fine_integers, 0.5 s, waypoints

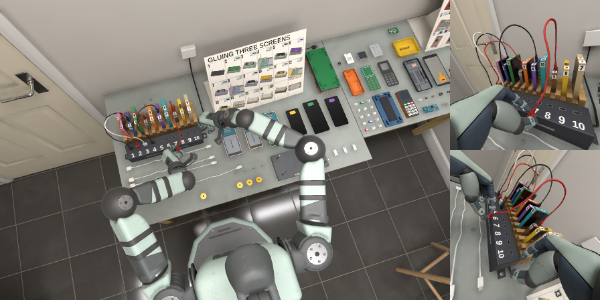R 595 -24 121, -12 13 -98, 77 64 -1, 13, tips 12 21 105, 13 57 106, 5 36 63, -8 34 55. L 549 104 110, 48 -42 -77, -67 -74 -1, 4, tips 12 -27 105, 13 -51 105, 5 -37 52, -8 -36 47. Base. Camera 201 36 1253, 25 -9 -96, -28 -96 2
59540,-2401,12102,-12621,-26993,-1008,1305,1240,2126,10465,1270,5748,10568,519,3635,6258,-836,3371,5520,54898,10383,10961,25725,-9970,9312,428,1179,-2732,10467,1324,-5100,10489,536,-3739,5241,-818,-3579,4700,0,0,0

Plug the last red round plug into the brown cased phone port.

59652,-1890,11932,-12500,-27036,-985,1283,1250,2103,10468,1260,5770,10567,515,3631,6263,-838,3371,5444,55843,11171,11212,26651,-7532,11394,0,1340,-3709,10145,1455,-4219,10202,532,-3745,5239,-821,-3582,4692,-1,1,-4
